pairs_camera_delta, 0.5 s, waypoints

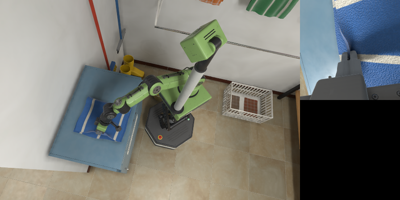R -301 190 1128, -43 60 68, 15 -69 71, 3. Camera 2282, 6 -37 -93

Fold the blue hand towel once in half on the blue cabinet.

position x=+14 y=-6 z=-38 rotation rx=+0.9 ry=+1.2 rz=-0.9 grip=+31
